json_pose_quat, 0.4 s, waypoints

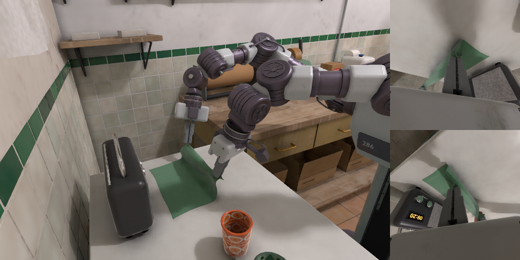R 668 -321 920, 32 30 -90, -93 27 -24, 2. L 661 -122 920, 24 -24 -94, 90 42 12, 2. Camera 893 324 1303, -33 -84 -43, -92 39 -5
{"right": {"position": [0.668, -0.321, 0.920], "rotation": [0.225, -0.602, 0.766, 0.020], "gripper": 0.002}, "left": {"position": [0.661, -0.122, 0.920], "rotation": [0.169, 0.536, 0.826, -0.036], "gripper": 0.002}}

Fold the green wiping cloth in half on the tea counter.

{"right": {"position": [0.716, -0.320, 0.913], "rotation": [0.321, -0.576, 0.748, -0.076], "gripper": 0.000}, "left": {"position": [0.709, -0.119, 0.912], "rotation": [0.278, 0.467, 0.839, -0.025], "gripper": 0.000}}
